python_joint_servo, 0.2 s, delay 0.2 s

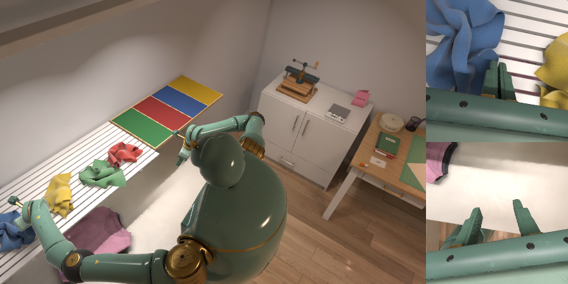R joints 21 73 -36 132 81 -89 68, 361 -322 1183, 34 5 -94, 17 -99 1, 49. L joints 76 26 -81 49 81 -58 32, 705 257 1207, 58 -5 -81, -18 -98 -7, 2. Torso joints 600. Base. Camera -129 545 2302, 25 -66 -70, -90 -42 8
right.servo_j([0.369, 1.277, -0.634, 2.296, 1.415, -1.550, 1.185])
right.gripper.move(0.049)
left.servo_j([1.328, 0.446, -1.409, 0.847, 1.407, -1.020, 0.557])
left.gripper.move(0.002)
torso.move(0.600)
base.move(0.000, 0.000, 0.000)

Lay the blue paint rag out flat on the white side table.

right.servo_j([0.368, 1.277, -0.633, 2.296, 1.415, -1.549, 1.185])
left.servo_j([1.400, 0.520, -1.381, 0.974, 1.443, -1.149, 0.636])
